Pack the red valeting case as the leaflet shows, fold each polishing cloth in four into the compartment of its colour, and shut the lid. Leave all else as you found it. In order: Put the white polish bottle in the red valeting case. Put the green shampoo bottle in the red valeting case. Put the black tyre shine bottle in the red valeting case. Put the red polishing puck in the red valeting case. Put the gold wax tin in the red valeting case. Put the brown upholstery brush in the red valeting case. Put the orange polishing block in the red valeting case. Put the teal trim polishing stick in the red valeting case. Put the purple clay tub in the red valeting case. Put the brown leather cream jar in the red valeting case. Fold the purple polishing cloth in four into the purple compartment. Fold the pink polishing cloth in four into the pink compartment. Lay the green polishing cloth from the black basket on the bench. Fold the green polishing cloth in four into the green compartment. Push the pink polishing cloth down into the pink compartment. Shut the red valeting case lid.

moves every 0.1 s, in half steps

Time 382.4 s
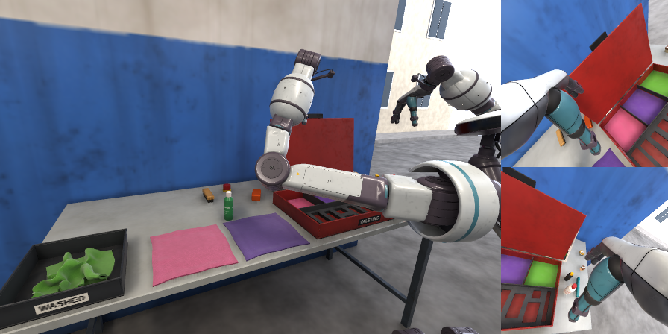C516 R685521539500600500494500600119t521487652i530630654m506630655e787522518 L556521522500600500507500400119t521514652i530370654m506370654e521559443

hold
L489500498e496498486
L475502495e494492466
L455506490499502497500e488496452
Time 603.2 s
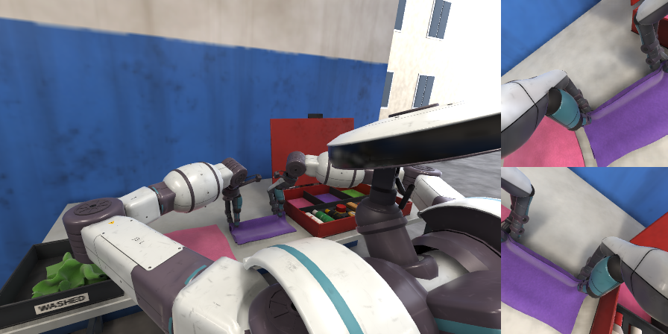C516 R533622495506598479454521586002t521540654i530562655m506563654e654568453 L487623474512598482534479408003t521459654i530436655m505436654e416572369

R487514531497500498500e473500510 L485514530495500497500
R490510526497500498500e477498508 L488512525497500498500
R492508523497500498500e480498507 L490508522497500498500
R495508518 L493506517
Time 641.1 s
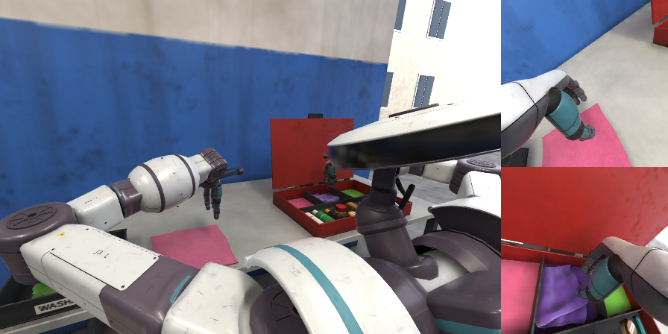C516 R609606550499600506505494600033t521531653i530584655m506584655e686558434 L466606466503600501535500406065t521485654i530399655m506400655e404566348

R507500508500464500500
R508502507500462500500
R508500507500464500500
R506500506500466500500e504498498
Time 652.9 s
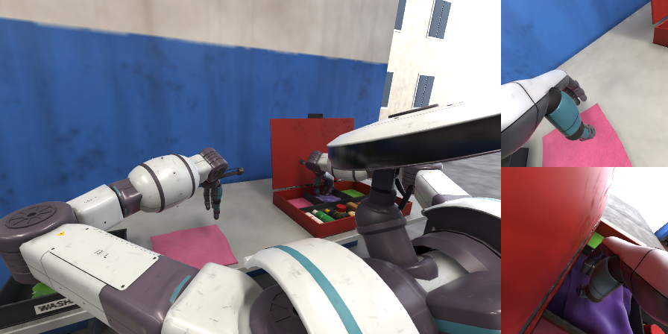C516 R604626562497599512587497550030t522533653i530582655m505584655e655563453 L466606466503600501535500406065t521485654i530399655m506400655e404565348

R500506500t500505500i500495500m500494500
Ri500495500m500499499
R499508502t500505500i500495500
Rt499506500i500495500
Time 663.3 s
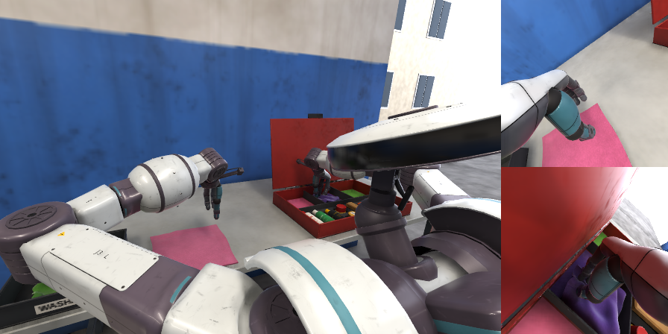C516 R600625558499600498579503562010t521531653i529559654m505564655e653563454 L466606466503600501535500406065t521485654i530399655m506400655e404566348

Rt503531492i499484493m501491495
hold
Rt502526492m501491496
Rt502526491m501490495
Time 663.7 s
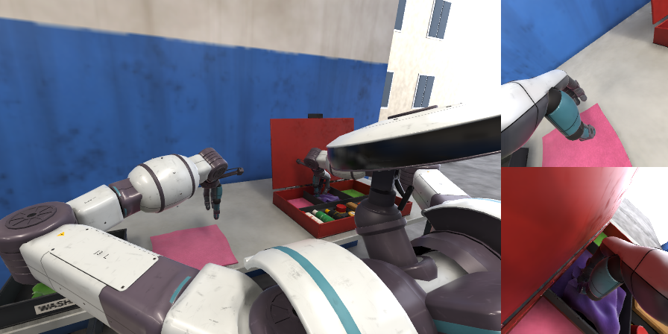C516 R600625558498600498579503562000t522538653i530555652m506563654e653563454 L466606466503600501535500406065t521485654i530399655m506400655e404566348

Rt503526491
hold
hold
R500496500t503524492m501489496
R499492497
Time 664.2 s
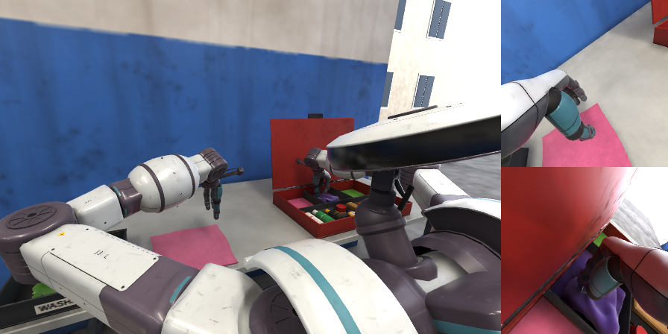C516 R600624558499600498579502562000t521540653i530552651m506562655e653562454 L466606466503600501535500406065t521485654i530399655m506400655e404566348

R499486497
R499478495t503525491
R497468494m500490494
R496462491
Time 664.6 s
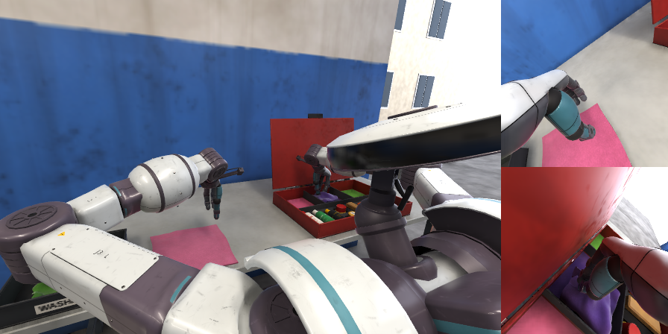C516 R600619557499600498579502562000t520540653i530552651m505561655e654561453 L466606466503600501535500406065t521485654i530399655m506400655e404566348

R496458486
R497458485
R500462484e507480495
R499468486e507480495
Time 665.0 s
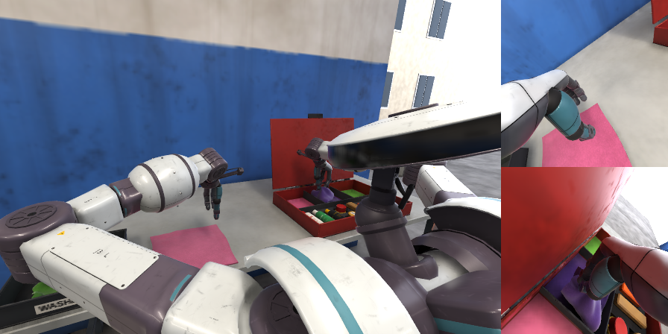C516 R599611554499600498579502562000t520541652i530552651m504561655e656558452 L466606466503600501535500406065t521485654i530399655m506400655e404565348

R498474487
R500484488
hold
hold
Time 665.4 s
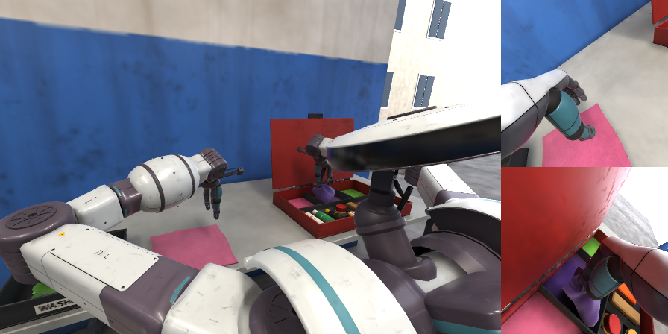C516 R599608552499600498579502562000t520541652i530552651m504561655e657556452 L466606466503600501535500406065t521485654i530399655m506400655e404566348

hold
R500500500
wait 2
R501488498
R500476496
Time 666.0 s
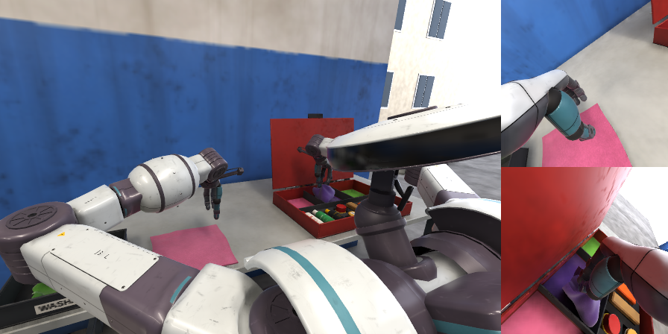C516 R599607552499600498579502562000t520541652i530552651m504561655e657555452 L466606466503600501535500406065t521485654i530399655m506400655e404566348

R501460491
R500450488
R499442486e505474496
R496436484e501470494
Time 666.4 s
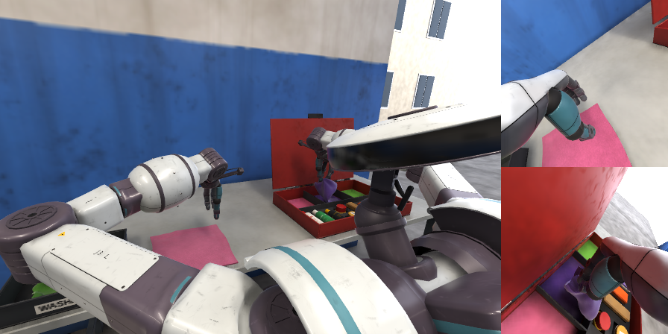C516 R599597550499600498579502562000t520541652i530552651m504561655e658552451 L466606466503600501535500406065t521485654i530399655m506400655e404565348

R494432483500496500500e504470493
R495436481500492500500e506476494
R491434483501488498500e508474491
R489438482501486498500e508476491
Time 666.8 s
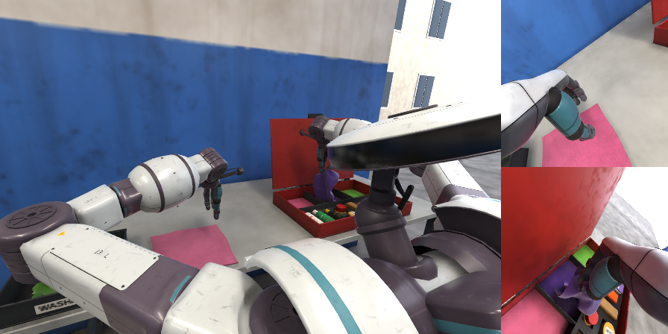C516 R598583546499600499575502566000t520541652i530552651m504561655e660546449 L466606466503600501535500406065t521485654i530399655m506400655e404566348

R485434482501484498500
R484434479501482498500
R482440476501478498500
R477440475502476501500
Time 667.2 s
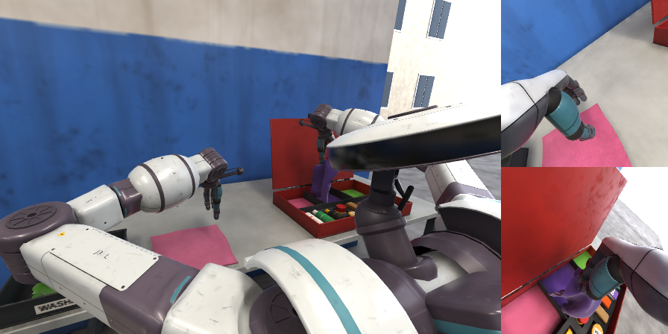C516 R594569542500600500566500575000t520541652i530552651m504561655e661542447 L466606466503600501535500406065t521485654i530399655m506400655e404566348

R475446474500474500500e511478488
R475452474500474500500
R476460477499478502500
R479470481499480502500
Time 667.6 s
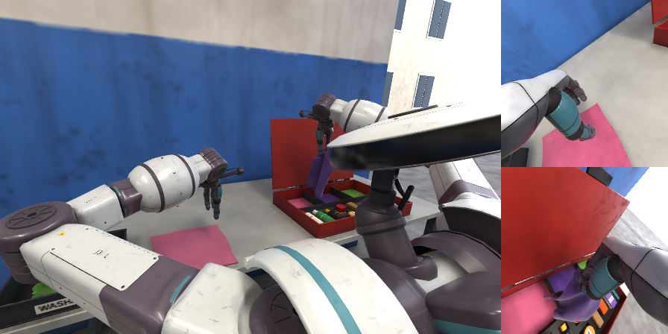C516 R589559536500600501551499586000t521541652i530553651m504561655e663538445 L466606466503600501535500406065t521485654i530399655m506400655e404565348

R483480486500486500500
R490488490500490500500t503524492
R494494494
hold
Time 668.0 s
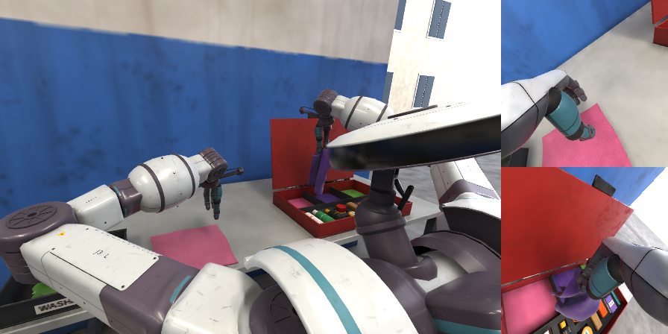C516 R587556534500600501544499590000t521542652i530553651m504561655e664537445 L466606466503600501535500406065t521485654i530399655m506400655e404565348

R498500499
hold
hold
hold
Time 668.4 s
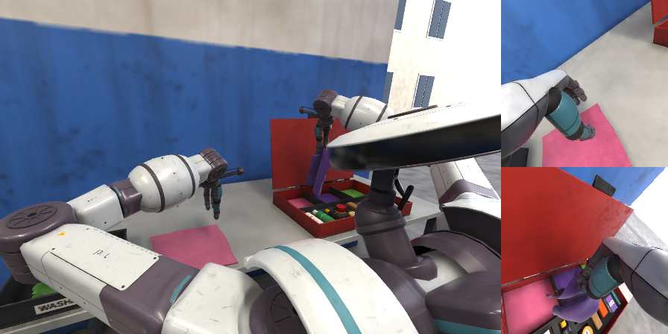C516 R586556534500600501544499590000t521542653i530553651m504561655e664537445 L466606466503600501535500406065t521485654i530399655m506400655e404565348

hold
hold
hold
hold
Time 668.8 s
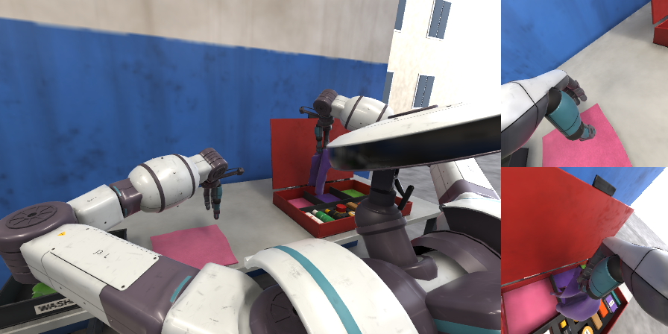C516 R586556534500600501544499590000t521542653i530553651m504561655e664537445 L466606466503600501535500406065t521485654i530399655m506400655e404565348

hold
hold
hold
hold
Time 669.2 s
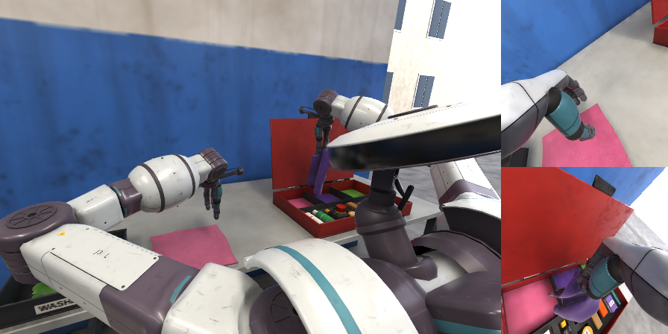C516 R586556534500600501544499590000t521542653i530553651m504561655e664537445 L466606466503600501535500406065t521485654i530399655m506400655e404565348

hold
hold
hold
hold
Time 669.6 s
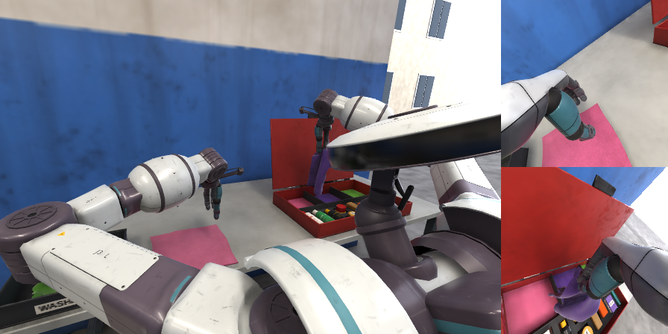C516 R586556534500600501544499590000t521542653i530553651m504561655e664537445 L466606466503600501535500406065t521485654i530399655m506400655e404565348

hold
hold
hold
hold
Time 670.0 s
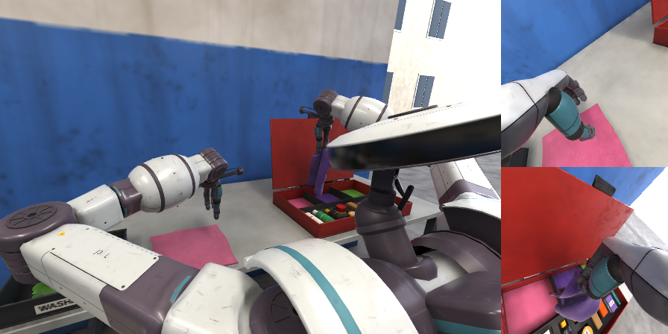C516 R586556534500600501544499590000t521542653i530553651m504561655e664537445 L466606466503600501535500406065t521485654i530399655m506400655e404565348

hold
hold
hold
hold
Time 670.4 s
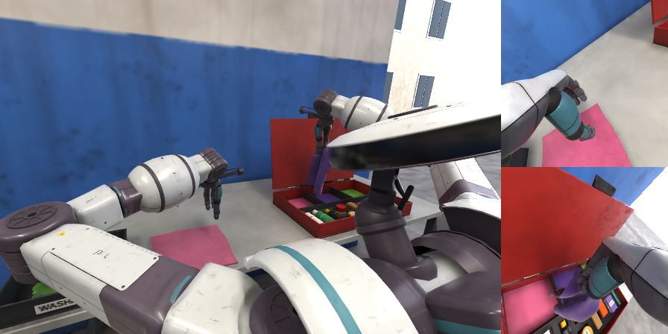C516 R586556534500600501544499590000t521542653i530553651m504561655e664537445 L466606466503600501535500406065t521485654i530399655m506400655e404565348

hold
hold
hold
hold
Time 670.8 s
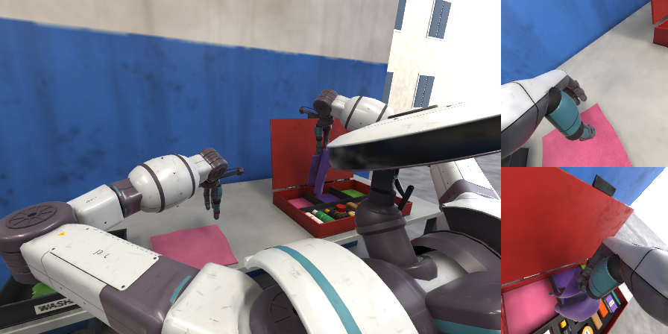C516 R586556534500600501544499590000t521542653i530553651m504561655e664537445 L466606466503600501535500406065t521485654i530399655m506400655e404565348

R497498498500492500500 L497498498500504500500
R492498493500486500500 L492498498500508500500
R488496489500480500500 L486496497500512500500
R485496487500474500500 L484494496500516500500
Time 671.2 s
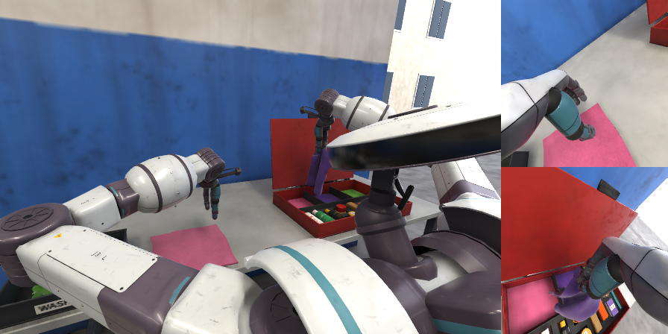C516 R585556533500600501536499593000t521542653i530553652m504561655e665538444 L464606465503600501530500405065t521485654i530399655m506400655e403566346

R482496483500468500500e517500491 L481494494500520500500
R479496481500466500500e520500489 L479494493502522501500
R480494479499464502500 L479494493500522500500
R478494478499464502500 L479492493500520500500
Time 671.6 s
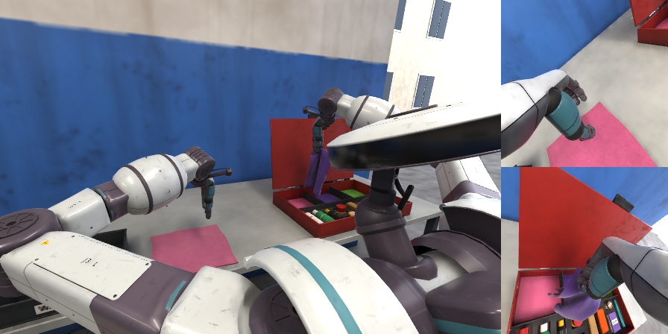C516 R581555529501600501512499599000t521542653i530554652m504561654e669538442 L460604464502600501515501401065t521485654i530399655m506400655e401566341

R480498482499464502500 L481496494499520502500
R479498481499464502500 L480494495499522502500
R479496481500464500500 L480494495500522500500
R479496481500464500500 L481494494500522500500
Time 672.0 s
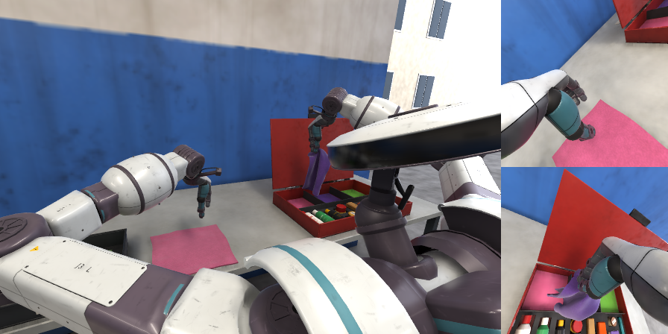C516 R576554525501600501486499599000t522543653i530554652m504561654e671541441 L456603463502600500499500400065t521485654i530399655m506400655e399567337

R477498480499464502500e510504494 L482496495500522500500
R479498481499464502500e510504494 L483496497500522500500e496498486
R479498481499464502500e506506497 L484496496500522500500
R479498481499462502500e505508499 L484492496500522500500
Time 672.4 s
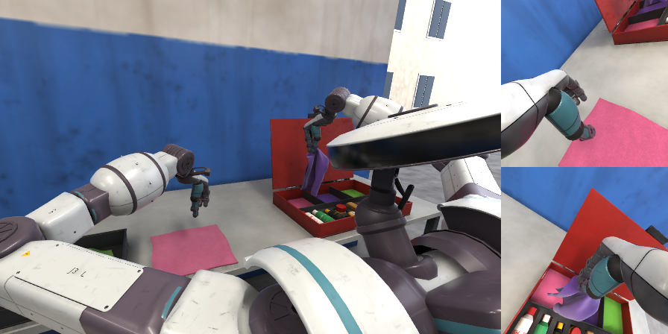C516 R571553520500600501461499592000t522543653i530554652m504560654e673542440 L452602462501600500483500401065t521485654i530399655m506400655e398567334

R479502481499464502500 L484498496499522502500
R479498481499464502500 L485492498502522501500
R479502481498464499500 L488498497500522500500
R477498480500464500500 L489496498500522500500
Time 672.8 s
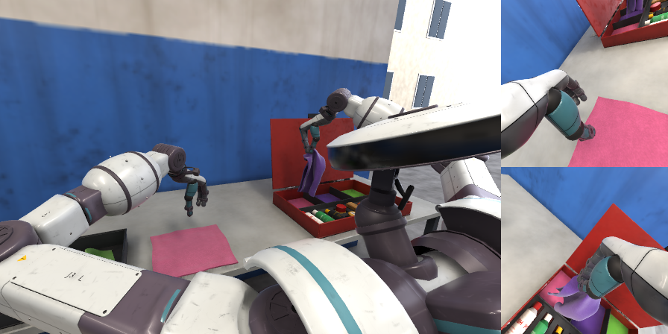C516 R567553516501600501438500578000t522543653i530554652m504560654e673544441 L449601461500600500467501406065t521485654i530399655m506400655e398568333

R477500480499464502500 L489498498500522500500
R479500481499464502500 L490498497498522499500
R477500480498464499500e490500506 L492498498498520499500
R473502478498464499500 L491498499500520500500e502498508
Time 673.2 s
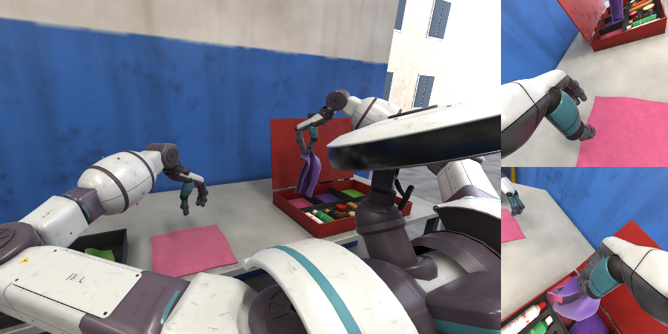C516 R562554512500600501419500559000t522543653i530554652m504560654e671545442 L448600460500600500452500412065t521485654i530399655m506400655e398569334

R472502477499464502500 L489498498500522500500
R473502478499464502500 L489496498500522500500
R475502479498464499500 L491498499500522500500
R475504479498464499500 L491496499500522500500
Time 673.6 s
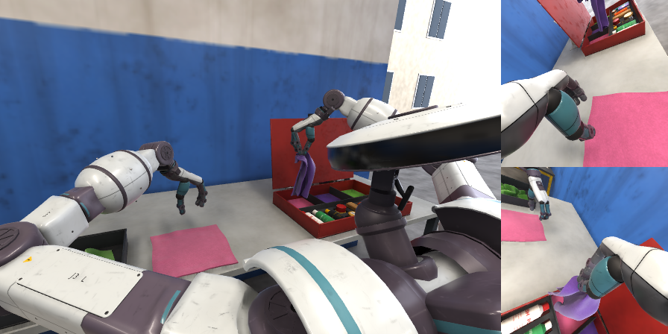C516 R556554507500600501407500536000t522543653i530554652m504560654e667546445 L445600460500600500438500421065t521485654i530399655m506400655e399570335

R475504479500464500500 L491498499500522500500
R478504478500464500500 L493500500497522501500
R479504481497464501500e474500513 L493498500497522501500
R479506481498464499500 L494498499500522500500e505498515
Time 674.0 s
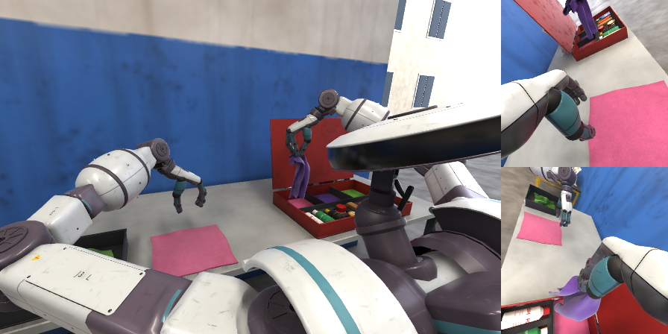C516 R551555502500600501400500510000t522543652i530554652m504560654e663548448 L444599460500600500426500432065t521485654i530399655m506400655e400571339

R479506484498464499500 L494498499500522500500
R482506483500464500500 L493496500500522500500
R485520487498464499500 L494500499498522499500
R485532489498464499500 L493500500500520500500
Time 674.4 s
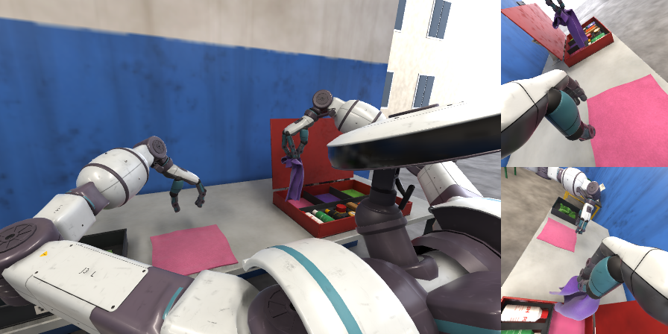C516 R547557499500600501401500483000t522543653i530554652m504560654e657549451 L442599460500600500416500445065t521485654i530399655m506400655e401571342

R485546489498466499500 L495498501500518500500
R488554489500470500500 L497498501499518502500
R493550492500478500500 L499498502499514502500
R494540494498484499500m502492496 L499498502500510500500
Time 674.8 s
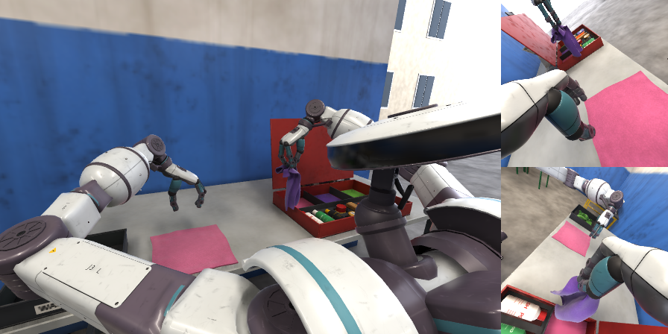C516 R545567497500600501407500463000t522543652i530554652m504560654e653555453 L441599460500600500410500456065t521485654i530399655m506400655e403572345

R489532491
R480532486
R473534482e499506502
R471538483 Le500494500
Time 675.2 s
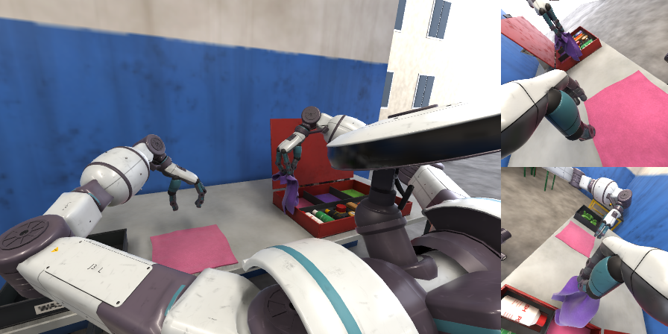C516 R541574494500600500409500460000t522543653i530554652m505560654e652557454 L441598460500600500409501458065t521485654i530399655m506400655e403572346

R467540481e494514503
R466538478 L500498500500500500500
R466544476
R463536481
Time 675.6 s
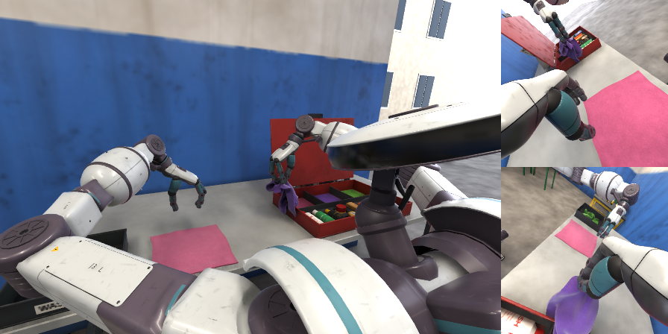C516 R534583490501600500408501460000t522543653i530554652m505560654e650561455 L441599460500600500409500458065t521485654i530399655m506400655e403572346

R462536478 L500498500
R462536478
R463536476e485508505
R461536475
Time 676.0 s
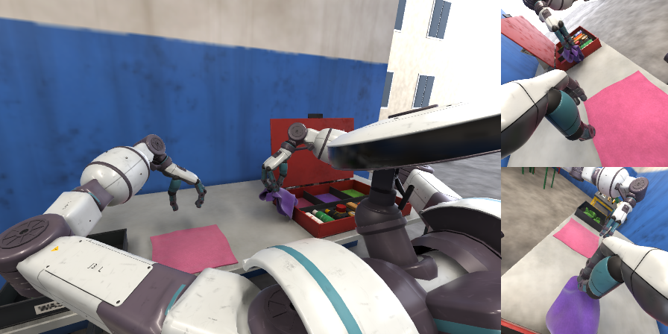C516 R526591485501600500409501460000t522543653i530554652m505560654e647564456 L441599460500600500409500458065t521485654i530399655m506400655e403572346

R460532477
R460534477
R458532476
R459532474e478508506
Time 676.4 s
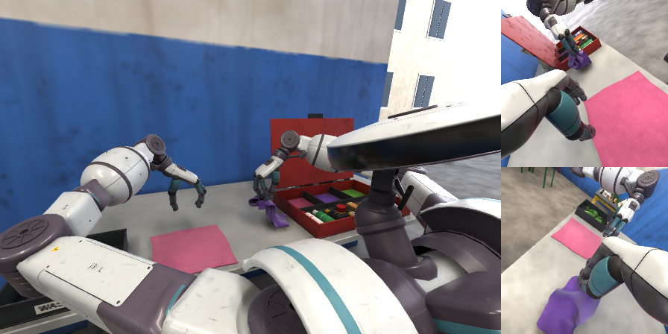C516 R517598480501600500408501460000t522543653i530554652m505560654e642566458 L441599460500600500409500458065t521485654i530399655m506400655e403572346

R459532474e478506506
R461530475
R463528476
R464524479
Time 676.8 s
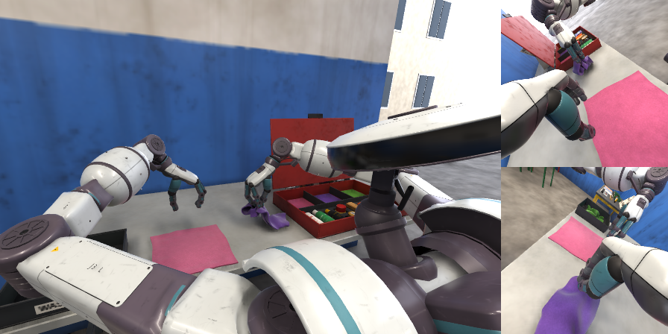C516 R509604475501600500408501460000t522543653i530554652m505560654e637568459 L441599460500600500409500458065t521485654i530399655m506400655e403572346

R469522482
R475516483
R482512487
R486510492
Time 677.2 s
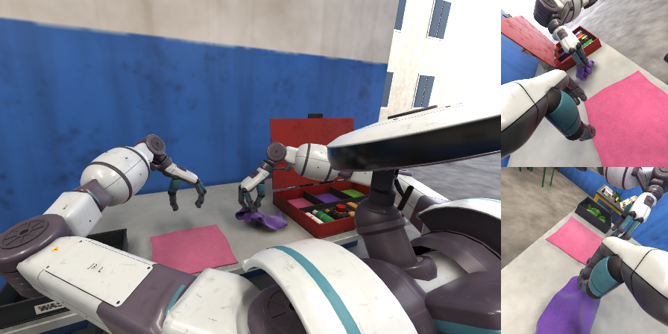C516 R503608472501600500409501460000t522543653i530554652m505560654e633570460 L441599460500600500409500458065t521485654i530399655m506400655e403572346

R493506496
hold
hold
hold
hold
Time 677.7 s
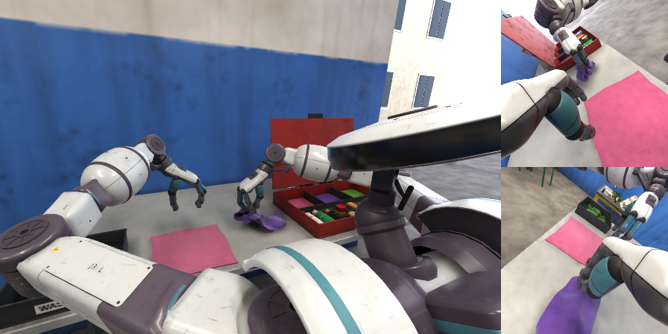C516 R502609471500600500408500460000t522543653i530554652m505560654e632571460 L441599460500600500409500458065t521485654i530399655m506400655e403572346

R494500503500498500500e495492501
R486500504
R478502506
R471506506
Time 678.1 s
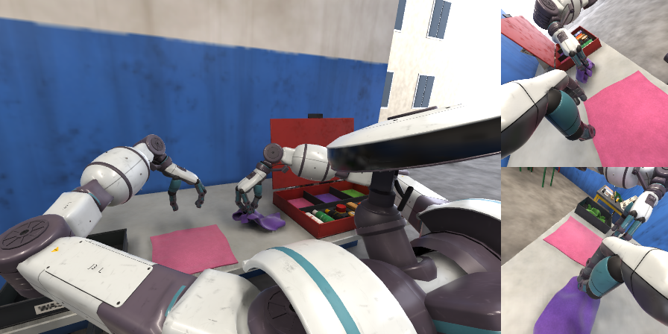C516 R500609472500600500409500459000t522543653i530554652m505560654e630570460 L441599460500600500409500458065t521485654i530399655m506400655e403572346

R467512504
R466516503
R466520499
R468524495
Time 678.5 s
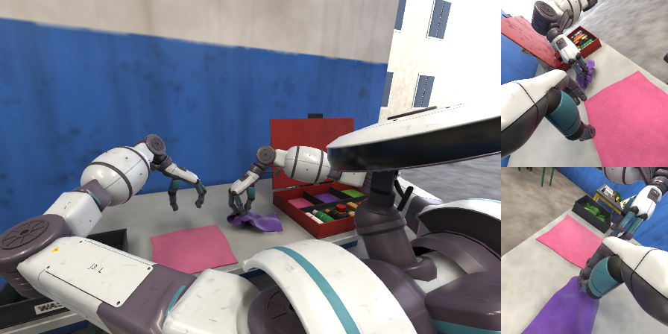C516 R493612473500600500409500459000t522543653i530554652m505560654e623572461 L441599460500600500409500458065t521485654i530399655m506400655e403572346

R477528492502502501500
R485532489e496508500
R497532485502504501500e507506500
R506528478500504500500e515508497
